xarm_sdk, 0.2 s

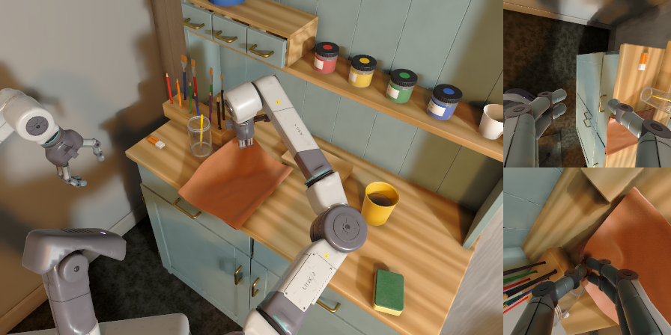R 789 -347 945, 44 -7 -89, -89 -13 -43, 0, tips 0 -9 146, 12 7 148, -12 6 147. L 699 75 961, 24 -25 -94, 66 -67 34, 61, tips 0 39 145, 12 -38 147, -12 -39 147. Camera -78 -240 1727, 68 -11 -72, -14 -99 2
right.set_servo_cartesian([789.3, -346.6, 944.8, -154.3, -6.9, -85.2])
right.set_gripper_position(0)
right.move_thumb(0.0, -8.6, 146.4)
right.move_index(11.5, 6.7, 147.8)
right.move_middle(-11.5, 6.1, 147.3)
left.set_servo_cartesian([699.5, 75.1, 961.3, 159.9, 0.0, 44.6])
left.set_gripper_position(408)
left.move_thumb(0.0, 39.2, 145.3)
left.move_index(11.5, -38.1, 146.7)
left.move_middle(-11.5, -38.6, 146.9)

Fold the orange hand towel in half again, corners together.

right.set_servo_cartesian([820.6, -344.3, 918.7, -156.3, -7.6, -87.0])
right.move_thumb(0.0, 3.6, 141.0)
right.move_index(11.5, -2.8, 143.2)
right.move_middle(-11.5, -3.3, 143.1)
left.set_servo_cartesian([699.2, 75.0, 961.2, 159.9, 0.1, 44.6])
left.set_gripper_position(406)
left.move_index(11.5, -38.6, 146.7)
left.move_middle(-11.5, -38.5, 146.8)
